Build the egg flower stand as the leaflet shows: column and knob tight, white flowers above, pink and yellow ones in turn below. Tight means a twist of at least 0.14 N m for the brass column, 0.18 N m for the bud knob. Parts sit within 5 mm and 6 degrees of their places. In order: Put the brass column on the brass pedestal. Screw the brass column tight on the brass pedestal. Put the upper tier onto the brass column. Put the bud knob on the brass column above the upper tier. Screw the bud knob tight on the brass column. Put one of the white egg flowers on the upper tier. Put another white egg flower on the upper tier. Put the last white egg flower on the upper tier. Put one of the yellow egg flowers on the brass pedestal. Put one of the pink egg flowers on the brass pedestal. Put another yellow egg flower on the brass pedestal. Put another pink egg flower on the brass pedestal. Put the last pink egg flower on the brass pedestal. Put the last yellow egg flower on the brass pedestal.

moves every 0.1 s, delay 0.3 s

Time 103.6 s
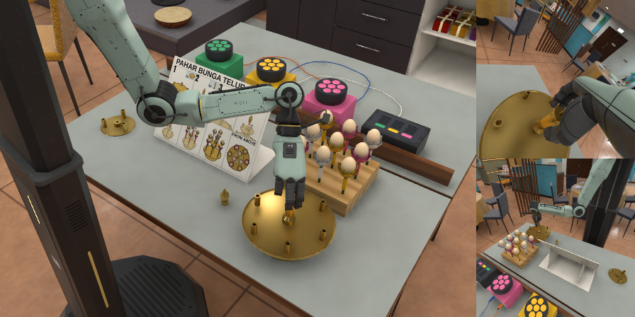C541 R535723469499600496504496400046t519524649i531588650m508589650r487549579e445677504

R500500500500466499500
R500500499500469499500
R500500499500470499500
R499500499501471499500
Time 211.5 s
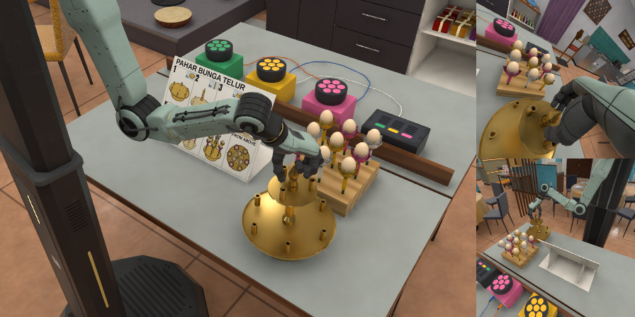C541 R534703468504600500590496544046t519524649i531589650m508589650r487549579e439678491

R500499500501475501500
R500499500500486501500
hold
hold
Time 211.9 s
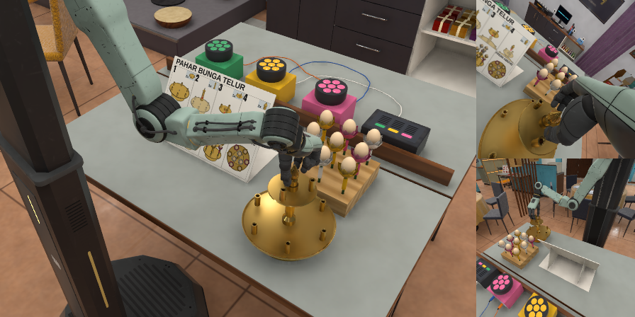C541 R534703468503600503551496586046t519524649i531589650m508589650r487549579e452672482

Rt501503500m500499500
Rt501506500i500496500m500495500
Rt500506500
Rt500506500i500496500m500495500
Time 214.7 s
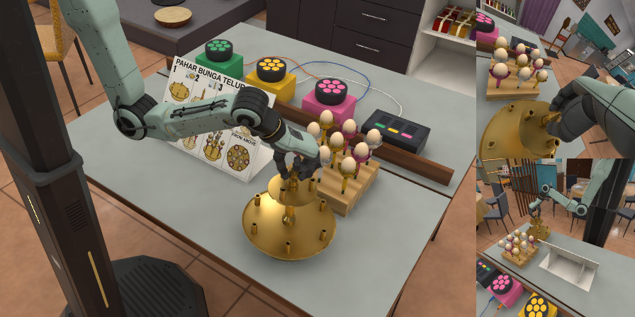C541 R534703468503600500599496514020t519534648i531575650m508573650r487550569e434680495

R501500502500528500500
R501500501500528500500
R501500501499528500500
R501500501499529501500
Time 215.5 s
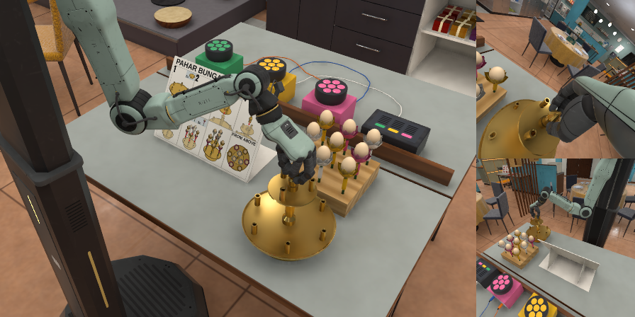C541 R534703469503600497575496434020t519534648i531575650m508573650r487551568e432681502

R501500501500528501500
R501499501499528501500
R501499501499528501500
R502500501500524500500
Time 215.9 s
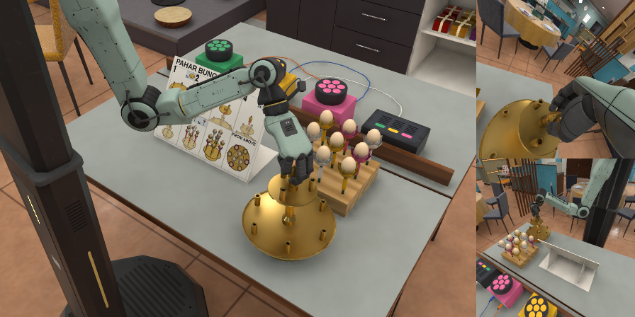C541 R534703469502600497541496409020t519534648i531575649m508573650r487551568e439679503

R502500500500518500500
R501500500500510501500t504508498m499496498r500501499
hold
hold
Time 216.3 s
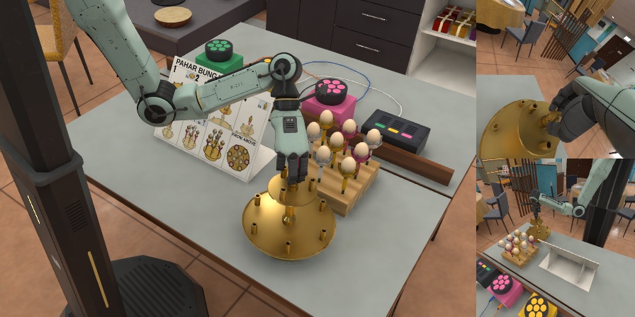C541 R535703469500600496502496400020t519534648i531575649m508573650r487551568e449676504

Rt502505499i500499500m500498499
R502500500t500501500i500499500m501500500
Rt500499500i500501500m501501500r500499501
Rt500499500m500501500
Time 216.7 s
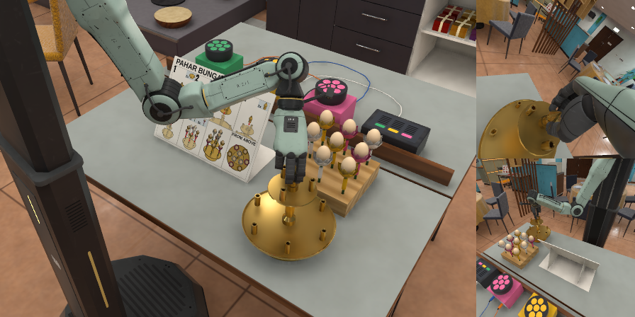C541 R535703469499600496493496400020t520534648i531575649m508573650r487552567e451675504

Rt500499500i500502500m500501500
Rt500499500m500501500
R500500501t500496500i500504500m500504500
Rt501492500i500508500m500512500r500499504
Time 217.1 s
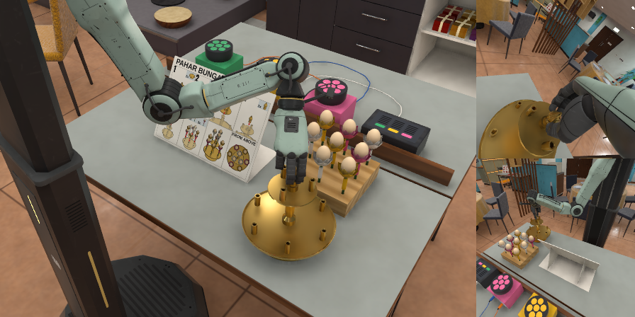C541 R535703469499600496493496400023t519532648i531576650m508574650r487551568e452675504

Rt501490500i500511500m500517499r500498507
Rt501494500m500511499r500497508
Rt500498500m500504500r500499507
Rr500500505
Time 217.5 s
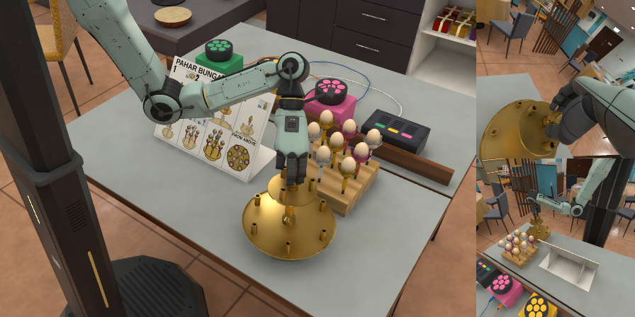C541 R535703469499600496494496400036t519527648i531582650m508582650r487550570e452675504

R500500500500497500500
R500500500500489500500m500499500
R500500500500479500500r500500501
R500500500500469500500
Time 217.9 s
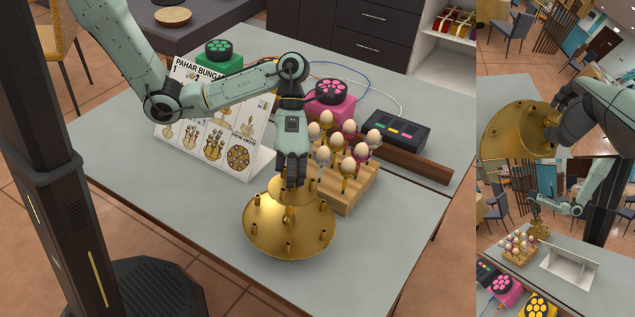C541 R535703469499600496494496400047t520523648i531588650m508590650r487548578e452675504

R499500500500462499500
R498500500501461499500
R499499500500462499500
R500499500500463499500
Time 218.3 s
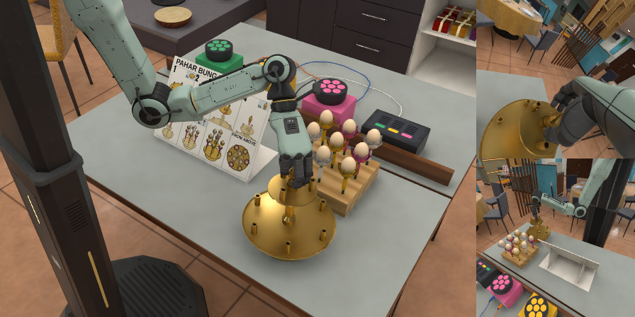C541 R535703469500600496531496405046t520523648i531588650m508589650r487548580e444678504

R500500500500464499500
R500501500500465499500
R500500499501466500500
R499500499501466500500
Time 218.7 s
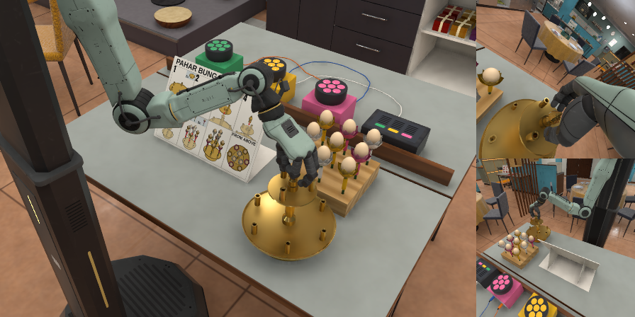C541 R534703469502600497578496437046t520523648i531588650m508589650r487549580e433681502

R500500499501466499500
R500499499501466499500
R500499500501465500500
R500500500500464500500
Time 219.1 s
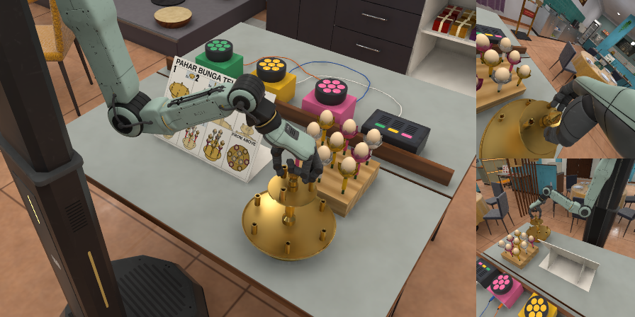C541 R534703469503600499599497485046t520523648i531588650m508589650r487549580e431681499

R501500499500462500500
R501500499501460501500
R501499499501459501500
R500499500501461501500
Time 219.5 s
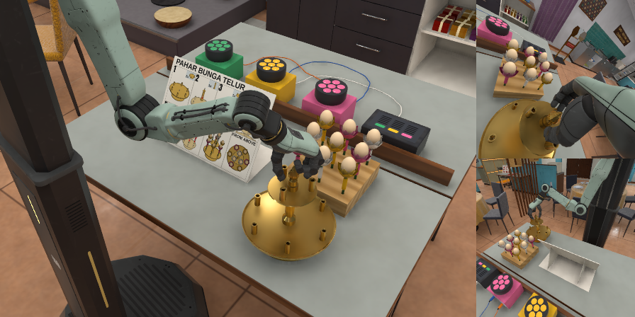C541 R534703468504600500592496538046t520523648i531588650m508589650r487549580e436679493

R500499500501468501500
R500499499501476501500
R499499500500486500500
hold
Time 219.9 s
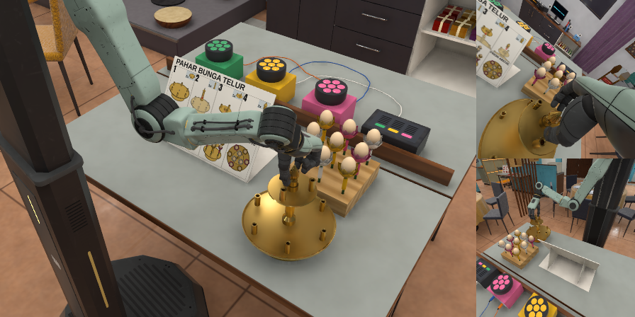C541 R534703468503600503555496583046t520523648i531588650m508589650r487549580e449673484

hold
hold
Rt500501500i500499500m500499500
Rt500504500i500496500m500495500
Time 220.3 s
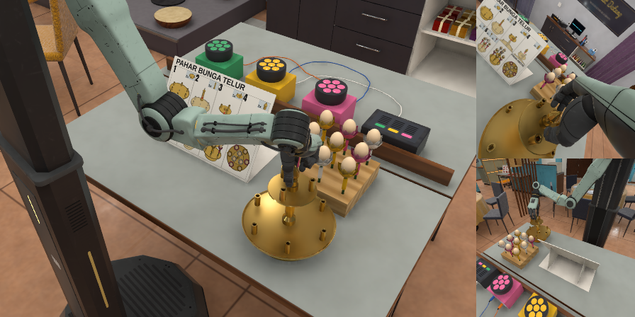C541 R534703467503600503540496592046t520523648i531588650m508589650r487549580e455670481

Rt500505500
Ri500496500m500495500
Rt500504500i500496500m500495500
Rt500503500i500496500m500495500
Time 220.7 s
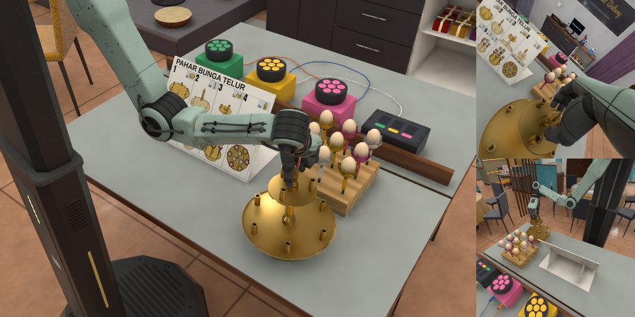C541 R534703467502600503540496591042t520525648i531586650m508586650r487549580e455670481

Rt500503500i500496500m500495500
Rt500504500i500496500m500495500
Ri500496500m500495500
Rt500504500i500496500m500495500
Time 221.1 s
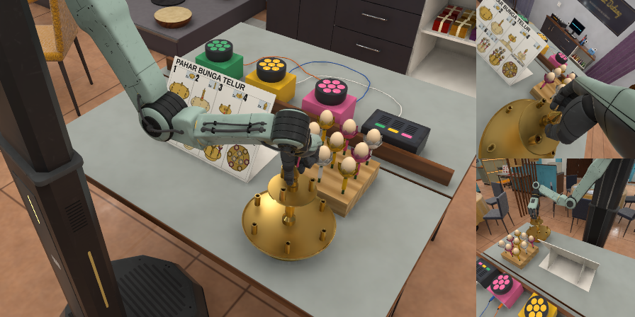C541 R534703467502600503540496591032t520530649i531581650m508580650r487549580e455670481

Rt500504500i500496500m500495500
Rt500504500i500496500m500499500
Rt500499500i500495500
R500500499500505501500t500503499i499499500m500497499r500500499
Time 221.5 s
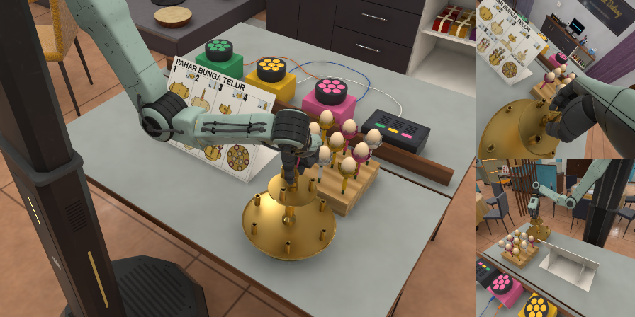C541 R534703468502600503540496591023t520533649i531577650m508575650r487549580e455670481

R500500500500512501500t500507498i499498499m500495498r500500497
R500500500500520500500t500507499i499499499r500500496
R500501500500525499500t501505499m500497499
R499500500500527499500t501505499r500500497
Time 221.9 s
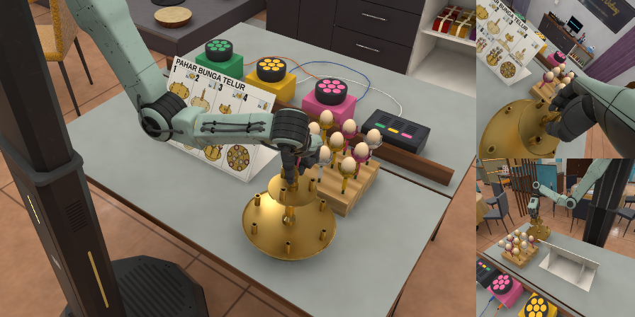C541 R534703468502600503545496589022t520534649i531575650m508574650r487549579e454670481

R499500500500528500500t501506499i500497499m500497499r500500497
R500500501500528500500t501507498r500500497
R500500501500528500500m500496498r500501497
R500500501500528500500i499497499r500501497
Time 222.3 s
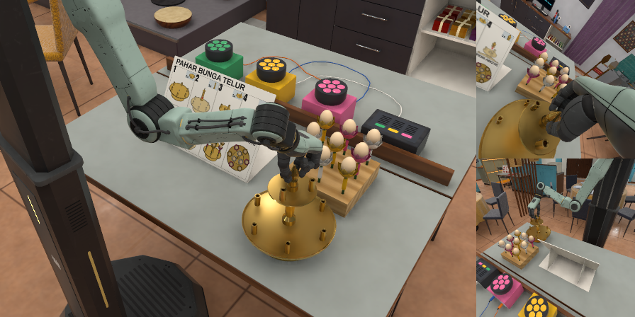C541 R534703468503600503575496566021t519535649i531576650m508574650r487549575e446675485

R500500501499528499500r500501497
R500500501499528499500t502507499r500501497
R500500501499528500500
R500500501500528500500
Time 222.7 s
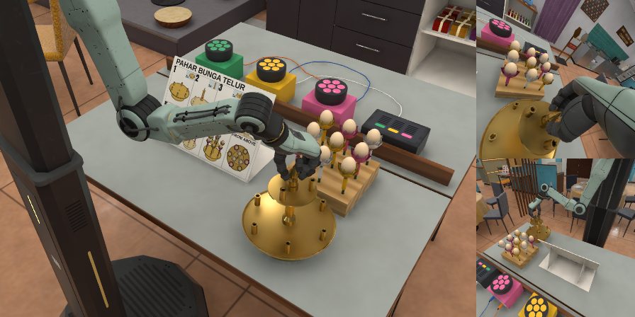C541 R534703468503600502596496528020t519535648i531575650m508573650r487550571e438679492

R500500501500528500500r500501498
R500500501499528500500
R500500501499528500500
R500500501499528500500
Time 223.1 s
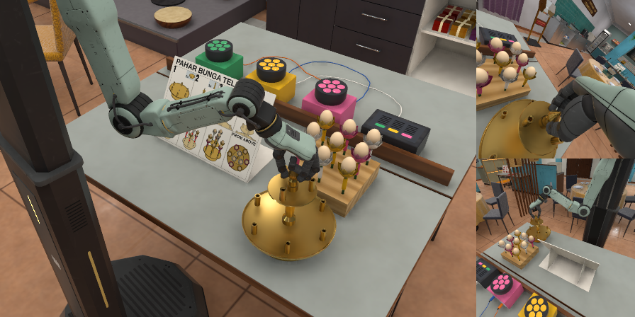C541 R534703468504600500599496486020t519534649i531575650m508573650r487550569e432681498

R501500501500528500500
R501500501500528500500
R501500501499528501500
R501500501499528501500
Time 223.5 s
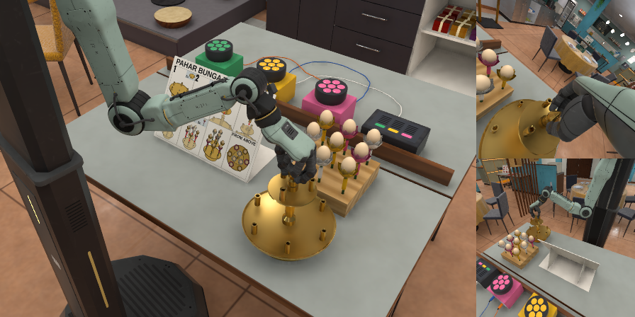C541 R534703469504600498584496446020t519534649i531575650m508573650r487551567e430681501

R501500501500528500500
R501500501500528500500t503508498m499497499
R501500501500528501500
R501500500500529501500
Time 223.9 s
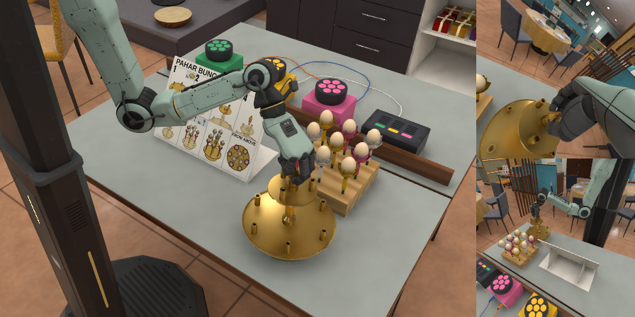C541 R534703469503600497554496416021t519534649i531575650m508573650r487551567e435680503

R501500500500528501500
R501499500500523501500
R500499500500517501500
R500499500500509501500
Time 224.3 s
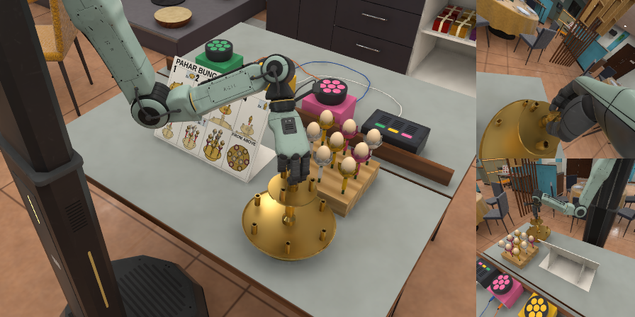C541 R535703469501600496514496401020t519534648i531575650m508573650r487551567e444678504

R501499500
hold
hold
Rt501504499i500498500m500499500
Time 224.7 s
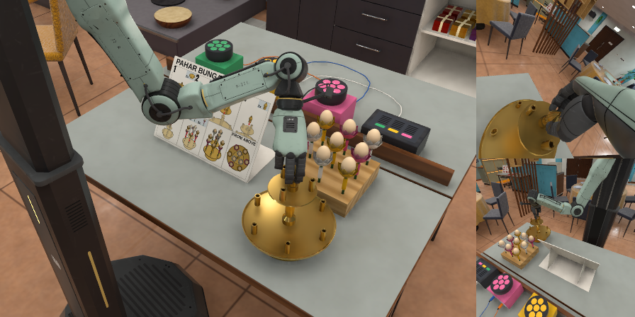C541 R535703469500600496493496400020t520534648i531575650m508573650r487551567e451675504

R501500500t500501500i500499500m500499500
Rt500499500i500501500m500501500
hold
Rt500499500i500502500m500502500
Ri500502500
Rt501496500i500505500m500505500
Rt501492500i500508500m500512500r500498505
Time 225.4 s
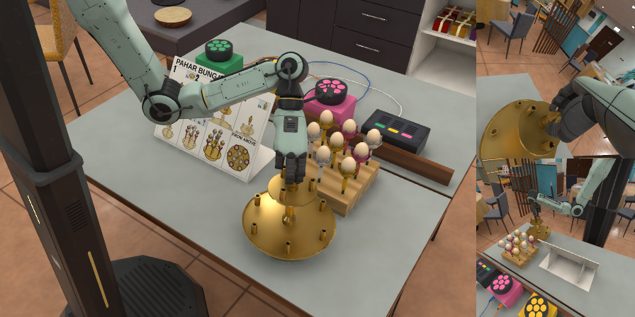C541 R535703469500600496494496400024t519532649i531576650m507574650r487551567e451675504

Rt500491500i500510500m500513500r500497508
Rt500494500r500497508
Rt500498500m501504500r500499507
Rr500500505
hold
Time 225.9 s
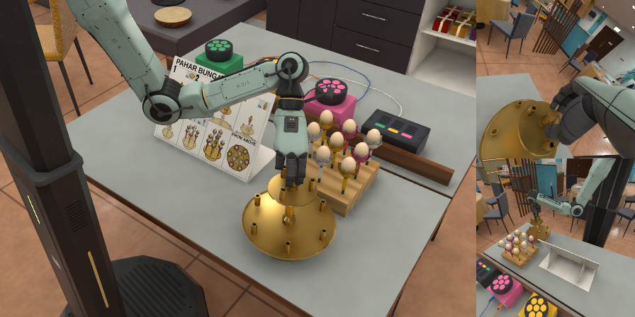C541 R535703469500600496494496400040t520526649i531584650m508585650r487549571e452675504

hold
R500500500500496500500r500500501
R500500500500488500500
R500500500500478500500
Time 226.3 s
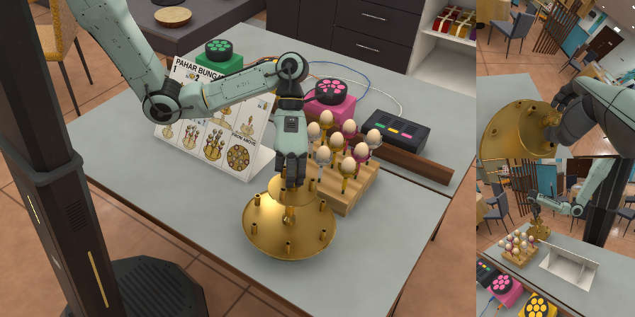C541 R535703469500600496494496400046t519524649i531588650m508589650r487548579e451675504

R499500500500468500500
R499500500500462500500
R500500500500461499500
R500500500500462499500
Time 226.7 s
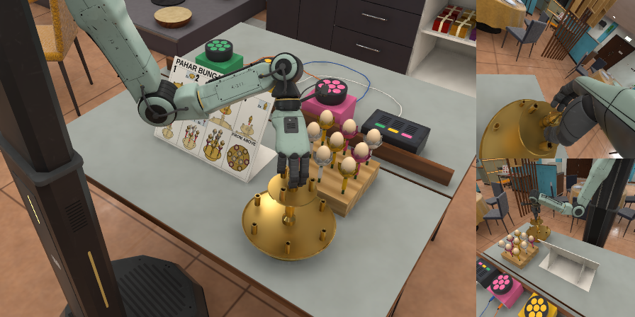C541 R535703469500600496512496401046t520524649i531588650m508589650r487548580e447677504

R500500500500463499500
R500500500500464499500
R500500499501465499500
R500499499501466499500
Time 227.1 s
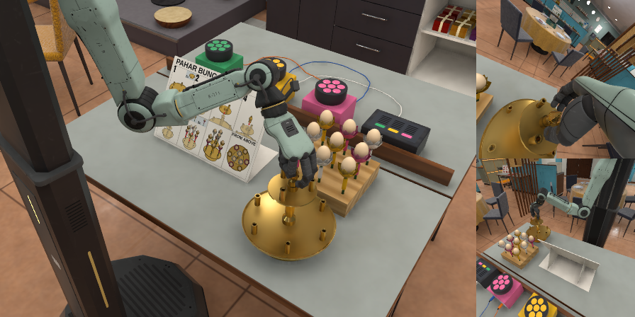C541 R534703469501600497564497423046t520524649i531588650m509589650r487548580e434681503

R500500500500467499500
R501500500500466500500
R500500500501466500500
R500500499501465500500
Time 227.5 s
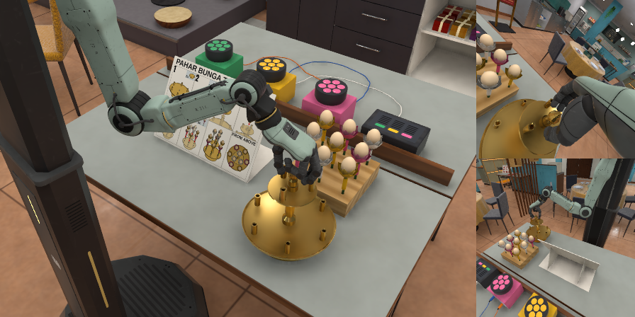C541 R534703469503600498594496467046t520524649i531588650m509589650r487548580e430681500

R500500499501463500500
R501499499501462500500
R501499499501460500500
R500500499501459501500
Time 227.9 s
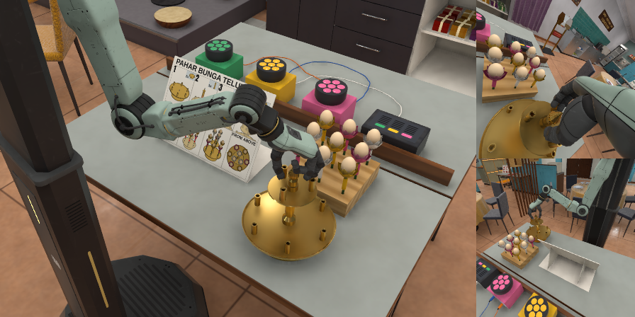C541 R534703469504600500598496519046t520524649i531588650m509589650r487548580e434680495

R500500499500461501500
R500499500500468501500
R500499500501477501500
R500500500501488501500
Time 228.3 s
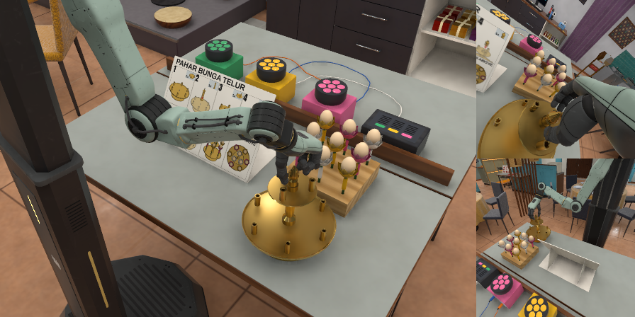C541 R534703468504600502570496571046t520524649i531588650m509589650r487548580e446675486

hold
hold
Rt500502500i500499500m500498500
Rt500505500i500496500m500495500
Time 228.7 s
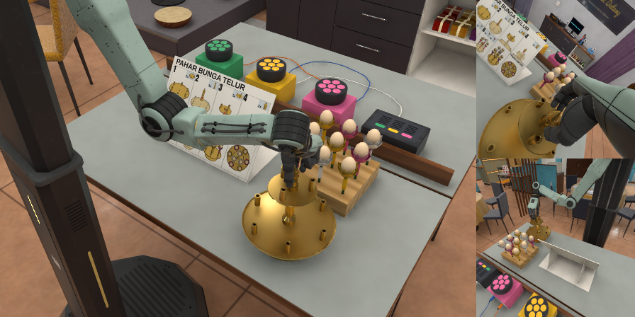C541 R535703467502600504540496591046t520524649i531588650m509589650r487548580e455670480

Rt500505500m500495500
Rt500505500i500496500m500495500
Rt500504500i500496500m500495500
Rt500504500i500496500m500495500
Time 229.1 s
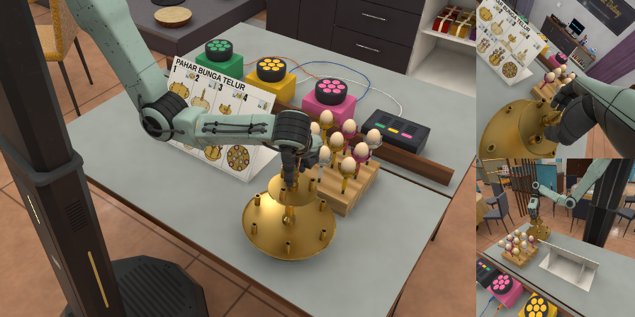C541 R534703467502600504540496591040t520527649i531586650m508586650r487548580e455670480

Rt500504500i500496500m500495500
Rt500504500i500496500m500495500
Rt500504500i500496500m500495500
Rt500505500i500496500m500495500
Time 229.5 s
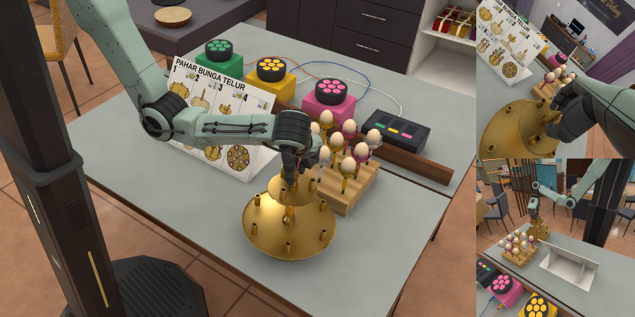C541 R534703467502600504540496591030t520531649i531581650m508580650r487548580e455670480

Rt500499500i500496500m500495500
Rt500501500i500501500m500499500
Rt500505499i500499500m500498499r500500499
Rt500511497i499498499m499497498r500500496
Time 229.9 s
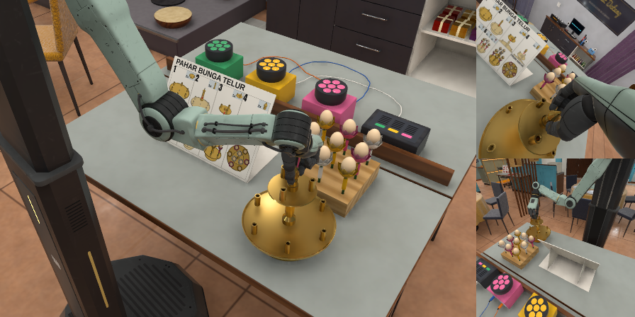C541 R534703467502600504540496591022t520534649i531577650m509574651r487548580e455670480

R499500500500501500500t500508498m499498498
R500500500500506500500t500505499i500498500m500498499r500500496
R500500501500512500500t501505499i500498500m500497499r500500497
R500500501500519500500r500500497
R499500501500525500500r500501497
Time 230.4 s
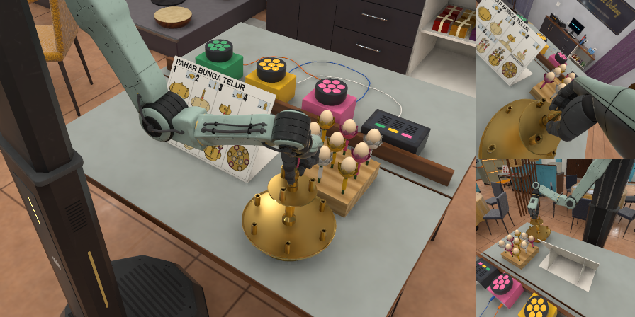C541 R534703467502600504542496591021t519536649i530577650m508574650r487548576e455670481

R499500501500528500500t502507498
R499500501499529499500t502508498i500498499r500501498
R499500502499529499500i499497499r500501497
R500500502500528500500
